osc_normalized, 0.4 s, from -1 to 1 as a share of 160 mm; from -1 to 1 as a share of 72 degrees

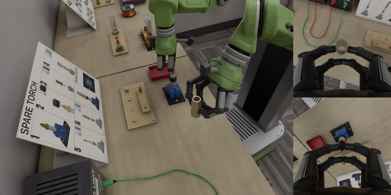R 550 -35 144, 0 0 -100, 63 78 0, 5, tips 18 -10 130, 18 11 130, -18 6 130, -18 -5 130. L 596 204 195, 56 1 -83, 2 -100 -1, 20, tips 18 17 131, 18 -20 131, -18 -5 131, -18 5 131. Base. Camera 828 455 640, -22 -62 -75, -88 46 -12

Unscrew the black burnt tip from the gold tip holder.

[0.016, 0.095, 0.002, -0.001, 0.006, 0.691, 1.00, 0.000, 0.000, 0.000, 0.000, 0.000, 0.000, 0.000, 0.000, 0.000, 0.000, 0.000, 0.000, 0.000, 0.000, 0.000, 0.000, 0.000, 0.000, 0.92, 0.000, 0.000, 0.000, 0.000, 0.000, 0.000, 0.000, 0.000, 0.000, 0.000, 0.000, 0.000, 0.000, 0.000, 0.000]
